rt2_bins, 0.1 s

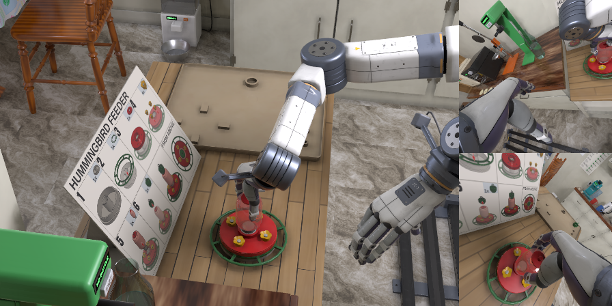R 589 -251 117, 3 0 -100, -11 -99 -1, 50, tips 15 12 124, 24 76 125, 7 78 125, -10 43 56, -22 41 51. L 457 47 273, 0 0 -100, -100 0 0, 96, tips 15 12 123, 21 -106 124, 4 -106 125, -13 -107 122, -28 -104 102. Base. Camera 958 630 1099, -26 -70 -66, -94 35 0

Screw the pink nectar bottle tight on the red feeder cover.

0 128 128 128 128 128 120 162 128 129 127 128 128 128 128 128 128 128 128 128 128 128 128 128 128 128 128 128 128 0 128 128 128 128 128 128 128 128 128 128 128 128 128 128 128 128 128 128
